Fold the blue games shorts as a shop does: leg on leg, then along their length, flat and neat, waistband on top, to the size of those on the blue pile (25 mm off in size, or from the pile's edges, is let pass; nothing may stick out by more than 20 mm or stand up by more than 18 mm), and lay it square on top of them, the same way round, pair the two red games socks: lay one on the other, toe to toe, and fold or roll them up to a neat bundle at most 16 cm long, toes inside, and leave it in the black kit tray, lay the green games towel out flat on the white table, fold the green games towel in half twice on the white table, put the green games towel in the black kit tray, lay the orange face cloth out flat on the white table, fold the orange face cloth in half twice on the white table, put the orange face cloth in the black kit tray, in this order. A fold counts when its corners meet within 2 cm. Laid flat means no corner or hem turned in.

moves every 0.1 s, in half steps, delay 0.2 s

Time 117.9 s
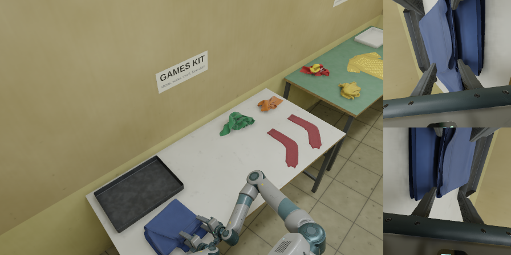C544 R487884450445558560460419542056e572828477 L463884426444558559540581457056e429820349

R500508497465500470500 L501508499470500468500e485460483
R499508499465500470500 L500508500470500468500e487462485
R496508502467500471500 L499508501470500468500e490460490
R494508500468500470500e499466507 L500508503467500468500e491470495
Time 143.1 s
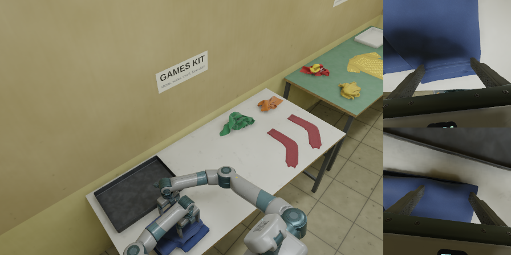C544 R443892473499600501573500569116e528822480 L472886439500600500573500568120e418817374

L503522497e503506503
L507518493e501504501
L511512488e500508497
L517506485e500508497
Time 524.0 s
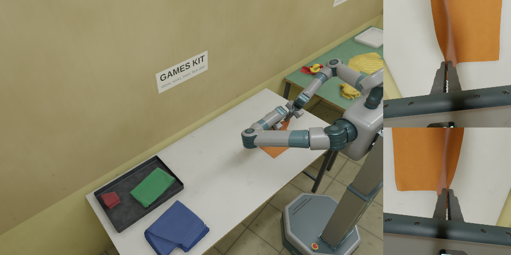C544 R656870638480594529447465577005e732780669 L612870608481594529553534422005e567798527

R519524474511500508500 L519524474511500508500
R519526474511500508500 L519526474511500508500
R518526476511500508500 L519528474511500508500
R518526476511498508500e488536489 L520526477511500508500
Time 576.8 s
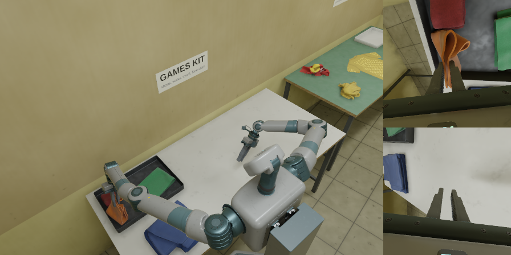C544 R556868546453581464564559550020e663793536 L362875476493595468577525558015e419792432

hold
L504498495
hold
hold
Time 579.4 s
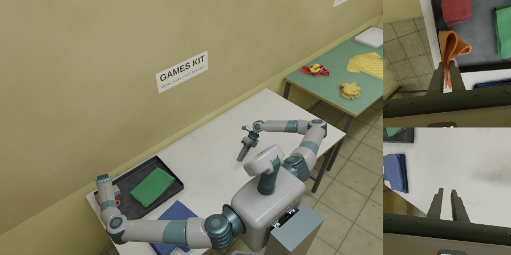C544 R556868546453581464564559550020e663793536 L360868463492599493579511560015e403786392

L508516503496500505500
L512516507494500508500
L517518510493500510500
L519518515490500510500
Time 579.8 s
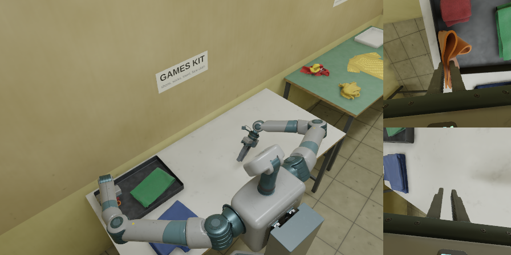C544 R556868546453581464564559550020e663793536 L360870464489599492579513560015e404787393

L523520520488500509500
L520520523486500509500
L519522524484498508500
L518522526484498508500
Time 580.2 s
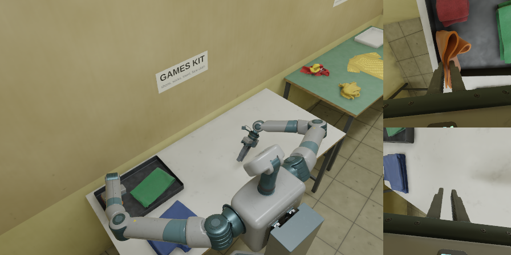C544 R556868546453581464564559550020e663793536 L364874467483597485578522559015e405789399

L517522528484498508500
L515522526483498510500
L513522522484498508500
L511520521486498509500
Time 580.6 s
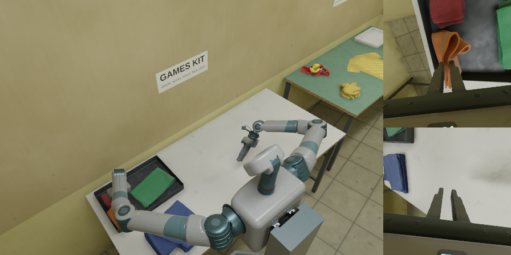C544 R556868546453581464564559550020e663793536 L366879472479595475576531557015e409792411

L508516519488498506500
L508514516491498506500
L506508509494498505500
hold
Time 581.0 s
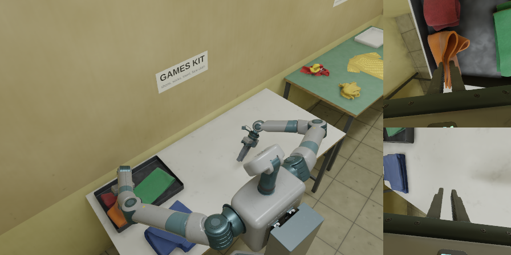C544 R556868546453581464564559550020e663793536 L368882475476592468574538556014e413794419

hold
L501498498500500500505
hold
L500498497501500498505
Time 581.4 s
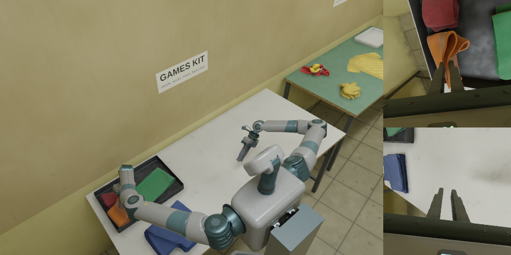C544 R556868546453581464564559550020e663793536 L368883476475591466573541555011e415795423

hold
hold
hold
hold
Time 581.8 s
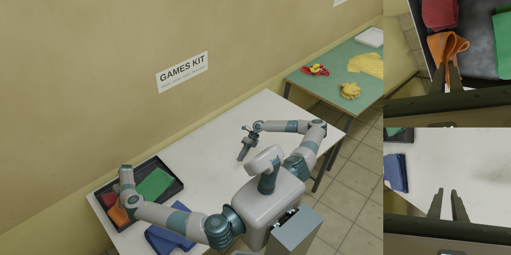C544 R556868546453581464564559550020e663793536 L368883477475591466573540556010e415795423

hold
hold
L500500500
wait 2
L500498497
hold
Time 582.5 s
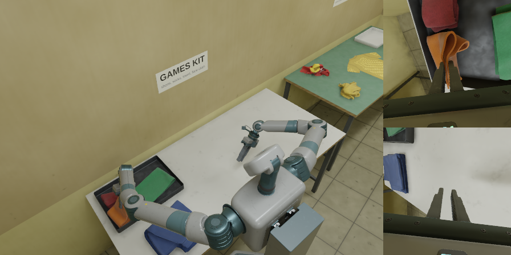C544 R556868546453581464564559550020e663793536 L368883477475591466573540556010e415796423

hold
L501494498499500502518
L503492500500502503500
L504490501499502504500
L506492499
L507494500501502506500
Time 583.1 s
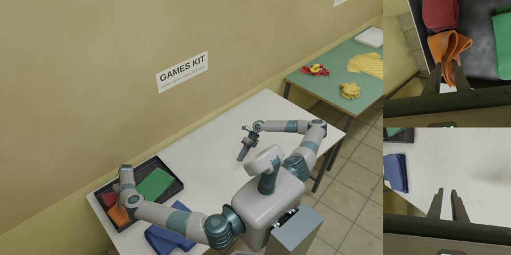C544 R556868546453581464564559550020e663793536 L368882477475591466573541555028e415795424

L509496502500502507500
L509498502499502512500e503496510
L510500503499502512500
L511502506499502512500
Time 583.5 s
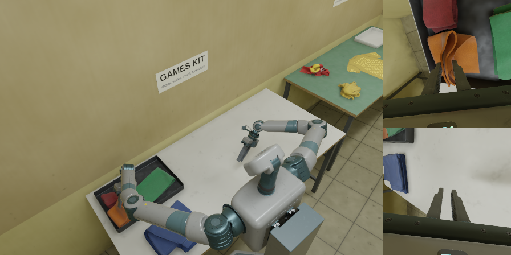C544 R556868546453581464564559550020e663793536 L369882477471590467572543554028e415795422

L512502504498502509500
L509502504500502507500
hold
hold
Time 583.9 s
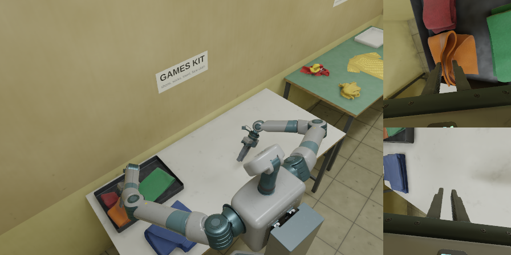C544 R556868546453581464564559550020e663793536 L371882479465587466569549553028e415795423

hold
L506498499501500498522
L510498503502500497500
L514498505504502495500
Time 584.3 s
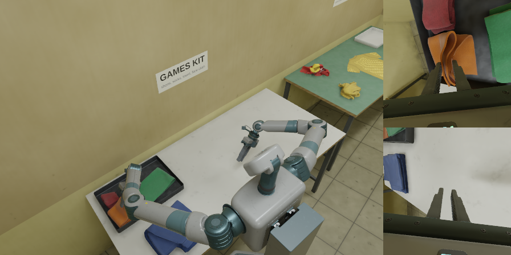C544 R556868546453581464564559550020e663793536 L371882479463587466569550553028e415795423

L514498508505502496500
L516498509505500496500
L519498512505500496500
L523498513505500496500
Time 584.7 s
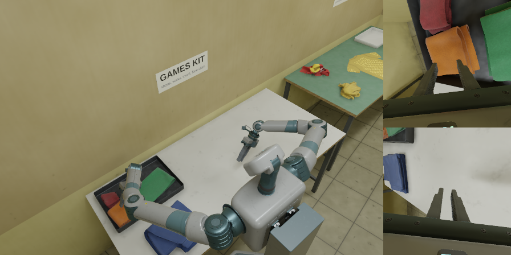C544 R556868546453581464564559550020e663793536 L373882480465588468570548553050e415795423

L525498514505502496500
L523498513505502496500
L523498513505500496500
L526500512505500496500
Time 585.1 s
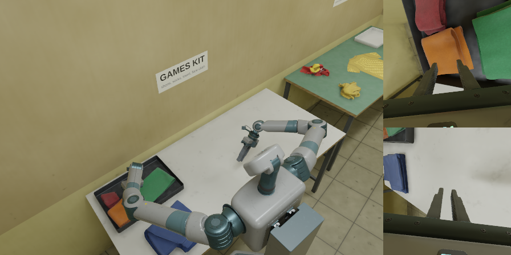C544 R556868546453581464564559550020e663793536 L377882483467590471571544554050e415795423

L528500513505500496500
L529498515505502496500
L528496516
L531494516504502498500
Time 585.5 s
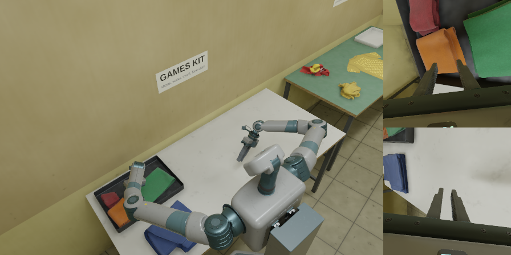C544 R556868546453581464564559550020e663793536 L381882486468591473572541555050e415795422

L531494516506500499500
L522494511
hold
hold
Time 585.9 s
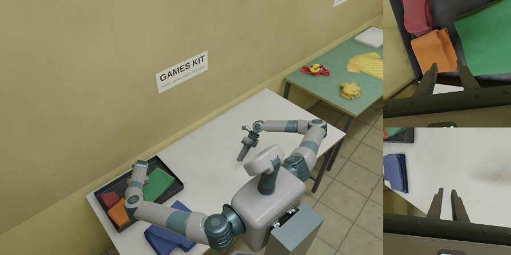C544 R556868546453581464564559550020e663793536 L387882489469592476573539556050e415795423

hold
hold
L501498496501498498496
L502498494503494500500
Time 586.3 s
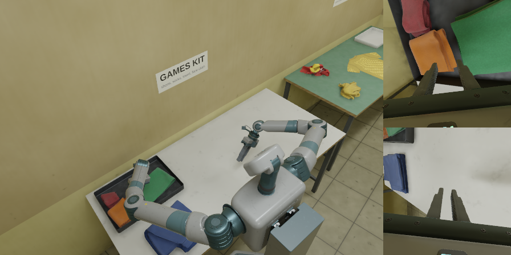C544 R556868546453581464564559550020e663793536 L387881489469592477573539556050e415795423

L503500492507486498496
L504502491509478494500e498500496
L507502488512470494496
L508504486513464492500
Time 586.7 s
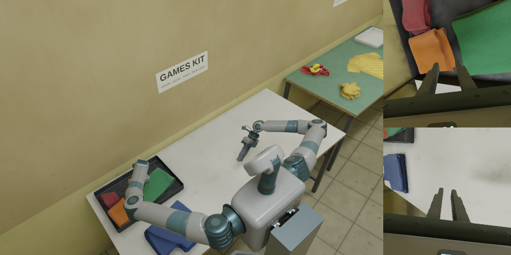C544 R556868546453581464563559550020e663793536 L388881489471593477571537560042e415795422

L510504487516462492496
L509506484516460492500
L508506486516460492496
L511508486516460492500
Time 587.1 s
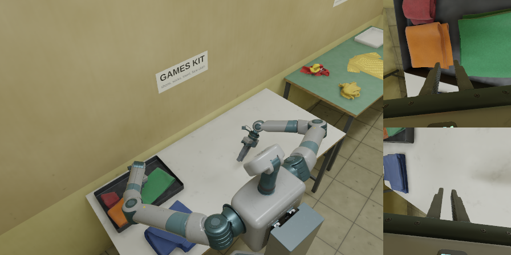C544 R556868546453581464563559550020e663793536 L389883487480596480556528578034e413796418

L509508484516460492496
L511508486516462492500
L509508484516464492496
L511510486515468494500
